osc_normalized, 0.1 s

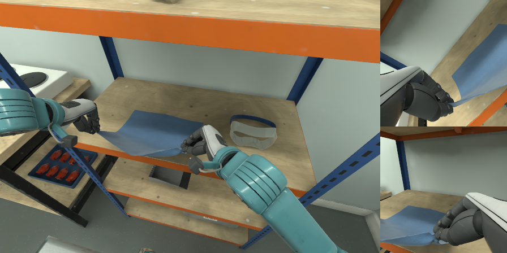R 385 94 1072, 10 69 -71, 99 0 14, 0, tips 13 43 124, 22 48 125, 3 48 126. L 384 372 1072, 13 14 -98, -99 0 -14, 0, tips 14 -42 124, 22 -50 126, 4 -41 122. Camera 121 19 1443, 67 16 -73, 24 -97 0

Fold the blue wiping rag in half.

[0.074, -0.009, 0.031, -0.007, -0.030, 0.000, 1.00, 0.000, 0.000, 0.000, 0.000, 0.000, 0.000, 0.000, 0.000, 0.000, 0.081, 0.012, 0.031, -0.010, -0.017, 0.000, 1.00, 0.000, 0.000, 0.000, 0.000, 0.000, 0.000, 0.000, 0.000, 0.000]
